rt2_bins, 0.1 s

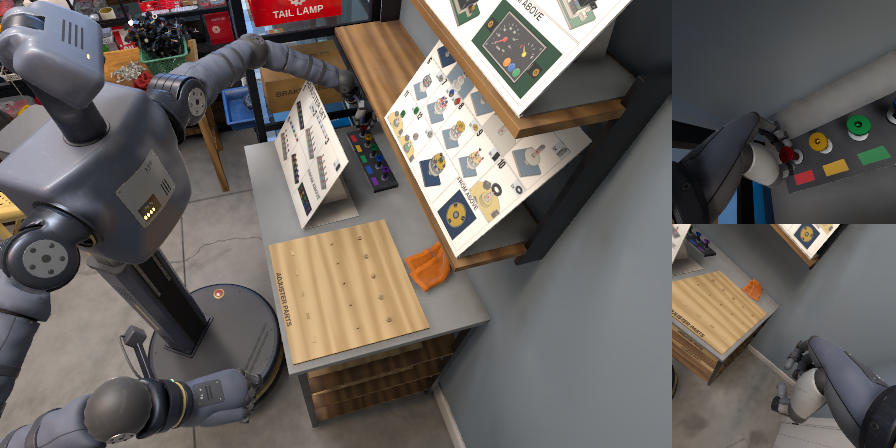R 442 -300 352, 0 0 -100, 76 65 0, 11, tips 17 28 107, 17 66 108, 6 43 74, -10 40 66, -21 39 60. L 384 742 65, -10 -10 -99, -70 -70 14, 19, tips 14 -30 124, 24 -64 125, 6 -65 125, -10 -41 57, -22 -41 52. Base. Camera 661 -401 1082, -19 55 -81, 95 31 -1

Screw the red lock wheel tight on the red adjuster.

0 128 128 128 128 128 128 224 128 128 128 128 128 128 128 128 128 128 128 128 128 128 128 128 128 128 128 128 106 244 128 127 128 128 128 128 128 129 128 128 128 128 128 128 128 128 128 128
